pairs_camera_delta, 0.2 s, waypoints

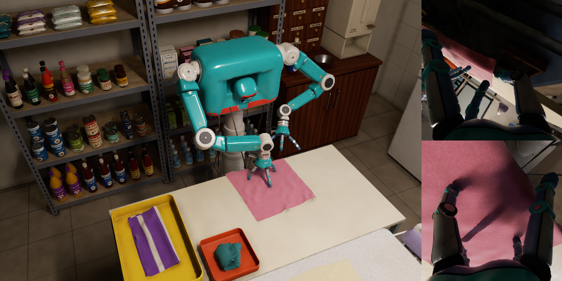R 263 173 1796, 2 77 64, 93 -24 26, 126, tips 0 -73 123, 92 0 112, 0 73 123, -92 0 112. L 384 47 1920, -11 98 -16, 12 18 98, 16, tips 0 15 123, 96 0 109, 0 -15 123, -96 0 108. Base. Camera 1307, -2 -76 -64

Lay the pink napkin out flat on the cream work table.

R: position x=+0 y=+2 z=+1 rotation rx=+0.2 ry=+0.5 rz=-0.2 thumb thumb_x=+0 thumb_y=+1 thumb_z=+0 index index_x=+4 index_y=+0 index_z=-4 middle middle_x=+0 middle_y=-1 middle_z=+1 ring ring_x=-4 ring_y=+0 ring_z=-4 | L: position x=+0 y=+0 z=+0 grip=-1 thumb thumb_x=+0 thumb_y=+0 thumb_z=+0 index index_x=+0 index_y=+0 index_z=+0 middle middle_x=+0 middle_y=+0 middle_z=+0 ring ring_x=+0 ring_y=+0 ring_z=+0
